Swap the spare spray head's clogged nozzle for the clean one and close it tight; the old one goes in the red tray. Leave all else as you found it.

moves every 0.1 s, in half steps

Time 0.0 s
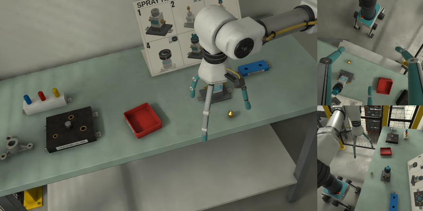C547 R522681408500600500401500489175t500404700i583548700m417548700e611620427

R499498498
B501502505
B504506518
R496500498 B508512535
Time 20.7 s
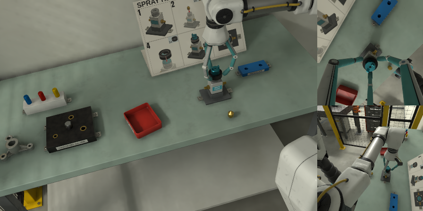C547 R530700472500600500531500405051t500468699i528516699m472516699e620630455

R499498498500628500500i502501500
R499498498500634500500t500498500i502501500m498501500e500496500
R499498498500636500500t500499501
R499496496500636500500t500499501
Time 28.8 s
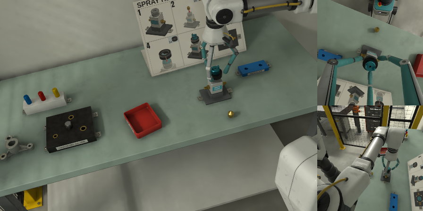C547 R530700472500600500400500505057t500465699i530517700m470517699e620629455

R499496496500636500500
R498496497500636500500
R498498497500636500500
R499498498500638500500e504498499
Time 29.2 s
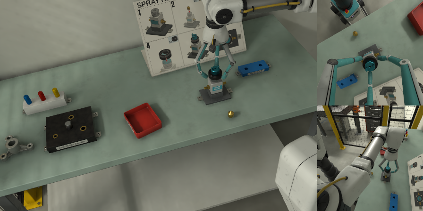C547 R530700472500600500435500576057t500465699i530517700m470517699e620628454

R499498498500638500500
R499496496500638500500
R499498496500636500500e500496500
R501498497500636500500
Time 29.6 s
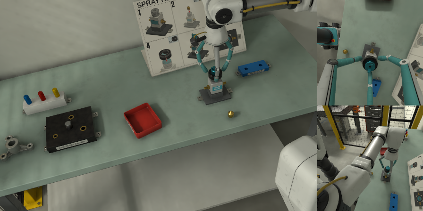C547 R530700472500600500512500599057t500465699i530517700m470517699e620627454

R501498497500634500500
R499496498500618500500e500496500
R499496498500596500500
R498496497500560500500
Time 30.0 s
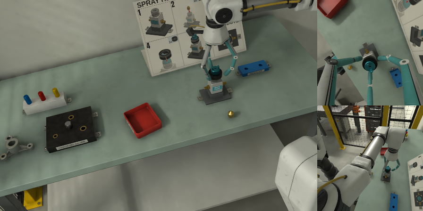C547 R530700472500600499572500570057t500465699i530517700m470517699e620626454

hold
hold
hold
hold
Rt500505500i495497500m505497500
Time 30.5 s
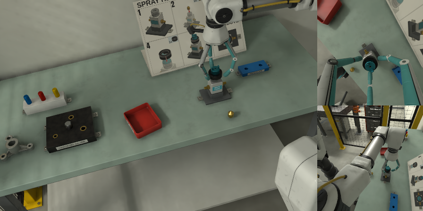C547 R530700472500600499576501565056t500465699i530517700m470517699e620626454

Rt500510500i490495500m510495500
Rt500506501i495498500m505497500
Rt500504499i494496498m506497498
Rt500510497i485491495m515491495
Rt500518494i476486491m524486491
R499498498502486499500i476486492
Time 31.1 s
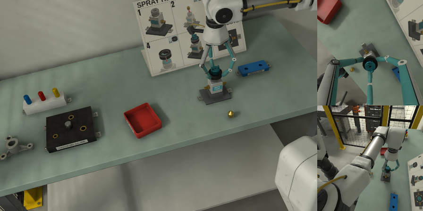C547 R530700471500600499576501565043t500473698i524514699m476514699e620626454

R499498498502460499500
R499496498500426500500e500502500
R501496497500396500500m524489492
R501496497501376502500
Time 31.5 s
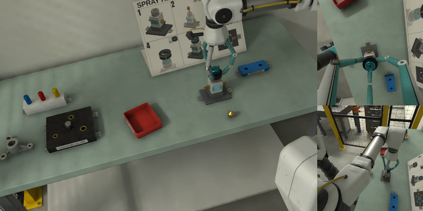C547 R530700472500600500540500592042t500473698i524514699m476513699e620626454

R501496497501368502500e503506501
R499496498500364500500
R499496498500364500500
R499496498500362500500e500504500
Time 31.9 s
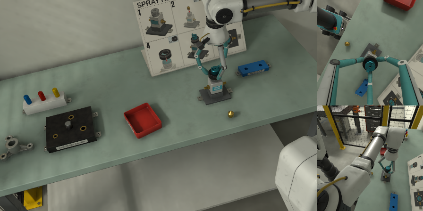C547 R530700472500600500461500592042t500473698i524514699m476513699e620627454

R499496498500362500500
R499496498500362500500
R498496497500364500500e500502500
R498494497500364500500
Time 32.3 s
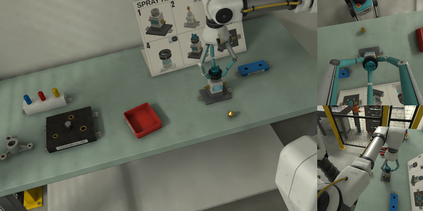C547 R530700472500600500406500534042t500473698i524514699m476514699e620628454

R498494497500364500500
R498494497500362500500
R498494497501362502500e503506501
R499494496501362502500
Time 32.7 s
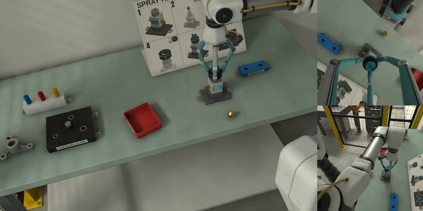C547 R530700472500600500411500454042t500473698i524514699m476514699e620629455

R499494496500362500500
R498494497500362500500e500502500
R498494497500364500500
R499494496501364502500
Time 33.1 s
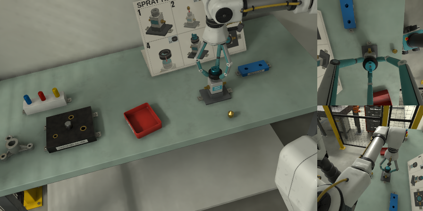C547 R530700472500600499474499404042t500473698i524514699m476514699e620629455

R499494496501364502500e504504499
R501494497502372499500i477485492m524490493
R501494497502390499500
R499496496500422500500
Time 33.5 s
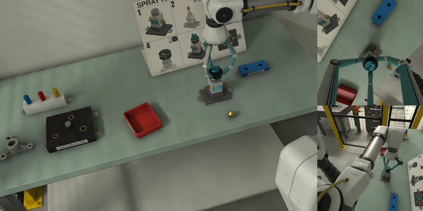C547 R530699472500600500545500411042t500473698i525513699m477515699e620630455

R499498498500458500500i476486492m522488493
hold
hold
Ri475487491
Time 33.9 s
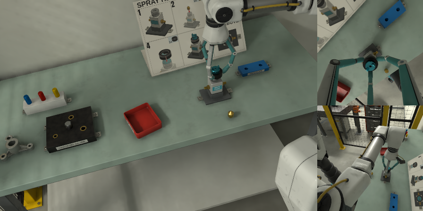C547 R530699472500600500555500417042t500473698i525513699m477515699e620630455

R499498496500500500500
R499490496
R498474497
R498454497
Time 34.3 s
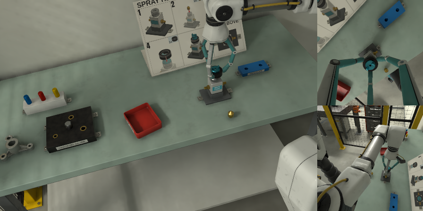C547 R530697472500600500555500417042t500473698i525514699m477514699e620630455

R498440497
R506438494e508470497
R518446491e517472496
R543466481e542484494
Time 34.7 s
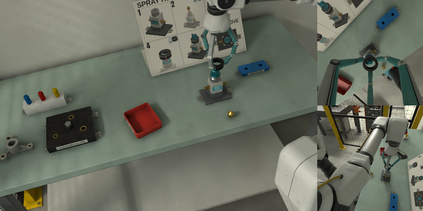C547 R532688471500600500555500417042t500473698i525514699m477514699e621625454

R569492471e574498489
R592524461
R601552457
R595576458
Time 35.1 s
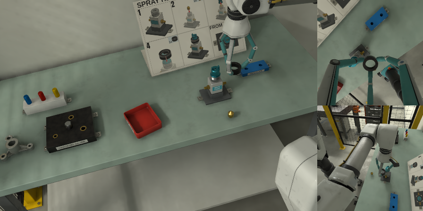C547 R547693465500600500555500417042t500473698i525514699m477514699e635626452

R584594463
R567606470
R549616477
R532610483e533548485
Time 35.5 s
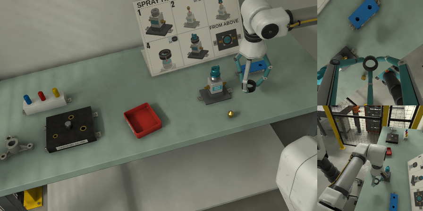C547 R559712461500600500555500417042t500473698i525514699m477514699e649635448

R517594489t500515496i474487491m522487493e518538491
R506570494e513526494
R501550494
R501530497
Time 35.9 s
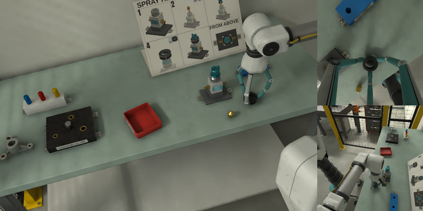C547 R560724460500600499555499417042t500473698i524514699m476514699e650641447

hold
R499502498
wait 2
Rt500508498i488493496m512494497
Rt500499500i500500501m500500501
Ri501500500m499500500
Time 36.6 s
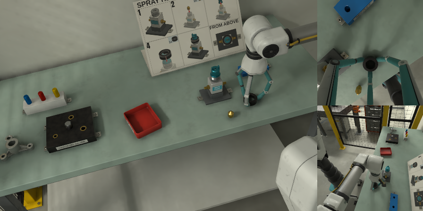C547 R560725460500600500555500417046t500472698i525516700m474515700e650642447

R499498498t500498500i501501500m499500500
R499482498t500498500i501501499m499501499
R498462497t500497500i502501500m498501500
R496430498
R490406499t500499500i502501500m498501500
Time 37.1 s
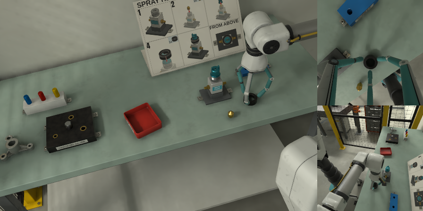C547 R560720460500600500555500417050t500469698i527517699m472516699e650640447

R478386507t500499501i502501500
R462378511t500498501m499501500e464444514
R440382521
R420392527i501500500
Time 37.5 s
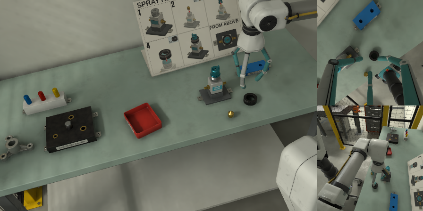C547 R555700462500600500555500417054t500467699i529517699m471516699e645631449

R402412534t500499500m499501500
R393434538
R397466537
R413496532
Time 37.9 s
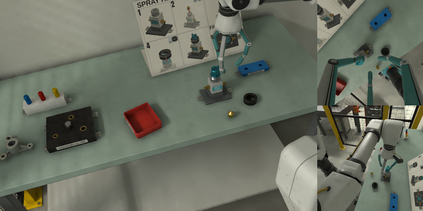C547 R537688469500600499555499417055t500466699i529517699m470517699e627625454

R446524519
R474542508e481518503
R493544500e503516501
R499536498e507514500
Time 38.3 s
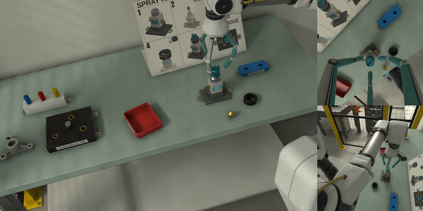C547 R530694472501600499555499417055t500466699i529517699m470517699e620627454

R501522497
hold
hold
hold
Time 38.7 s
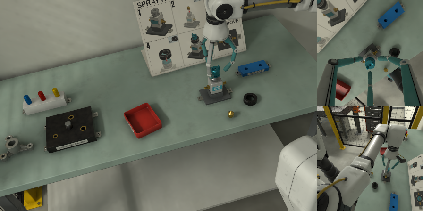C547 R530697472500600500555500417055t500466699i529517699m470517699e620628455

Rt500502500i498499500m502499500
Rt500508500i493496500m507496500
Rt500511500i490494500m510494500
Rt500511500i490494500m510494500
Rt500511500i490494500m510494500
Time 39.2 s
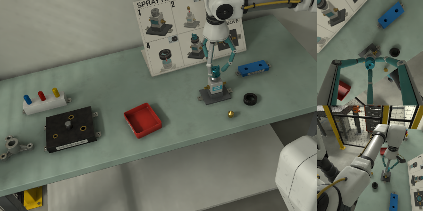C547 R530697472500600500555500417034t500477699i520512699m480512699e620628455

Rt500502500i498498500m502499500
Rt500506499i493496498m507496498
Rt500510496i488493495m513492495
R498494497t500512496i486492495m515491495
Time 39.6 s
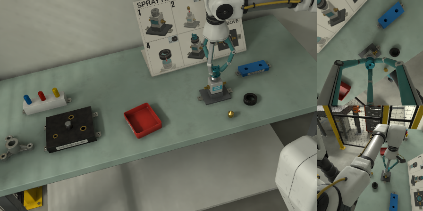C547 R530697472500600500555500417025t500481699i516509699m483510699e620628455

R498480497
R498464497t500509497
R497448495
R492444491
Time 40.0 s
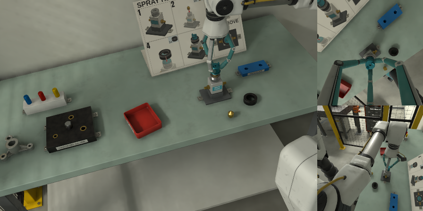C547 R530692471500600500555500417024t500482698i516509699m484510699e620626454

R475462473
R458492456
R441528436
R430558427e445524503
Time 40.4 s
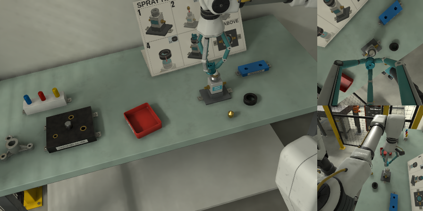C547 R524690465500600500555500417024t500482698i516509699m484510699e615625455

R427580423e439534502
R431592426
R440600435
R450602442
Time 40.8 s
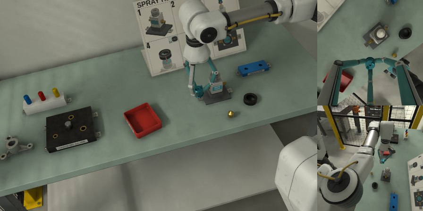C547 R512705453501600500555499417024t500482698i516509699m484510699e604632455

R463594460
R478580474
R489560488
R497542492
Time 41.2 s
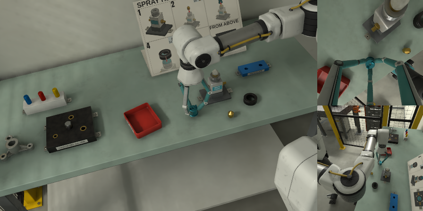C547 R508720448501600500555499417024t500482698i516509699m484509699e599641454

R499520498
R501508497
hold
hold
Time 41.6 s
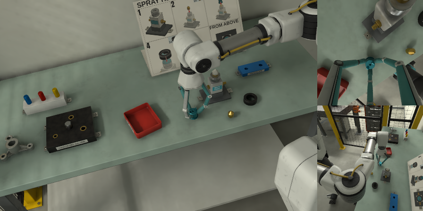C547 R508723448500600500555500417024t500482698i516509699m484509699e599642454

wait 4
R500498500
hold
Ri486493495
hold
hold
Rt500504499i493496498m507496498
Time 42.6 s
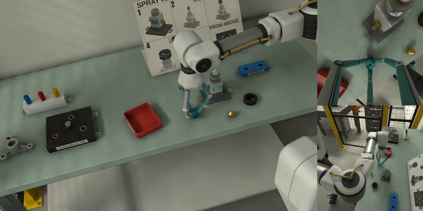C547 R508723448500600500555500417026t500481698i517510699m483510699e599642454

Rt500499500i500499500m501500500
Ri501500500m499500500
R499496496t500499500i501501500m499501500
R499484496t500498500i502501500m498501500e503488501
R501466497t500497500i502502500m498501500e501476502
R500444500t500496500i503502500m497502500
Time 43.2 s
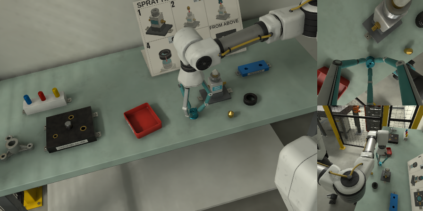C547 R508720448500600500555500417031t500478698i519511699m481511699e599640454

R505428504i503502500m497502500
R521414520t500498500i503501500m497502500
R540406538t500498501
R557408556
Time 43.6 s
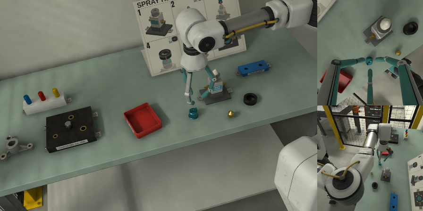C547 R512705452500600500555500417039t500475699i522513699m478513699e603634454

R566414567
R572426572e569464499
R573438574e565468497
R566458567
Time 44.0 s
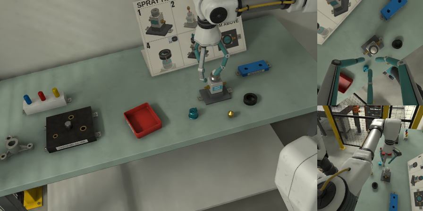C547 R524693465500600500555500417039t500474699i522513699m477513699e614627455

R554480555
R534510533
R514530514
R504536502t500499500
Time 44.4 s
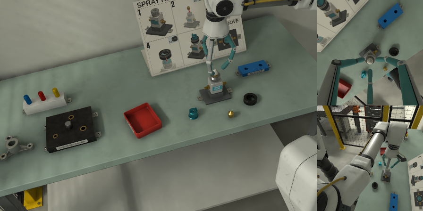C547 R530695472500600499555499417039t500474699i522513699m477513699e620627454

R499530498
R499518496
hold
hold
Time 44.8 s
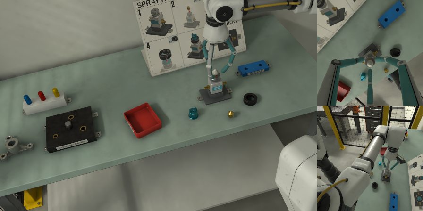C547 R530699472500600500555500417040t500473699i522513699m477513699e620630455

hold
R499498498t500503500i498499500m502499500
Rt500508500i493496500m507496500
Rt500512500i490495500m510494500
Rt500512500i490495500m510494500
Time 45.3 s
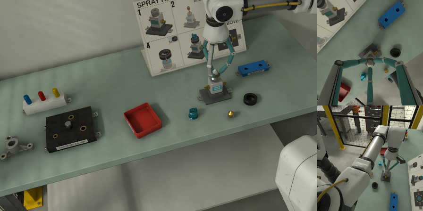C547 R530699472500600500555500417022t500483700i515509699m485509699e620630455

Rt500503499i497499499m503498499
Rt500505498i493496498m508496497
R499496496t500508496i489493495m512493495
R498482497t500509497i489493496
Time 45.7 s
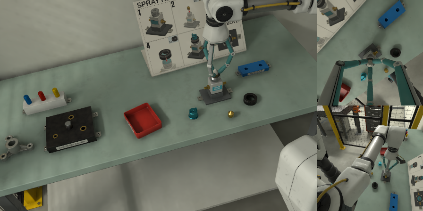C547 R530699472500600500555500417016t500485698i512507699m487508699e620630455

R497468495
R483456492
R464454483i489494496m511493496
R431462472e436480502
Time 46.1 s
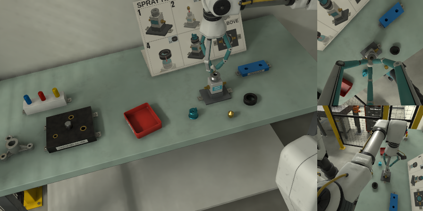C547 R527692470500600500555500417016t500486698i512507698m487508699e618627455

R405476462t500509498m512492496e413484500
R387490453e394492496
R379500451m512492495e388498491
R377506450e386500484
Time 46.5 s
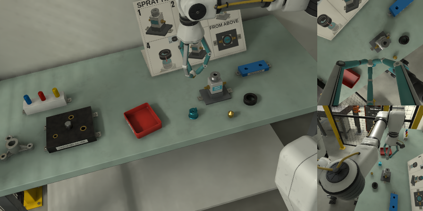C547 R507690463501600499555499417016t500486699i512507698m487507699e601625454

R377514450e387508479
R379518451e386512473
R379524451e389516466
R380528450e389516459
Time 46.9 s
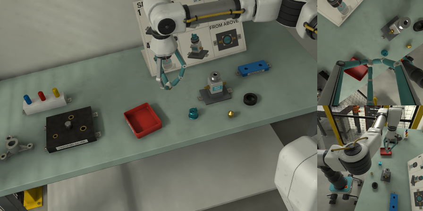C547 R486694454501600499555499417016t500486699i512507698m487507699e580626449

R383534451e391518452
R391540455e393524448
R403544459e405526448
R427546469
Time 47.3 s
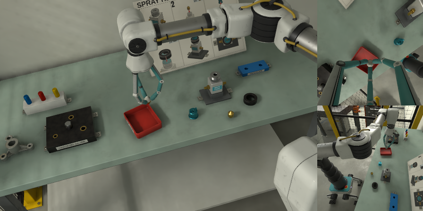C547 R468702447501600499555499417016t500486699i512507698m487507699e561629440

R452540479
R479526490
hold
hold
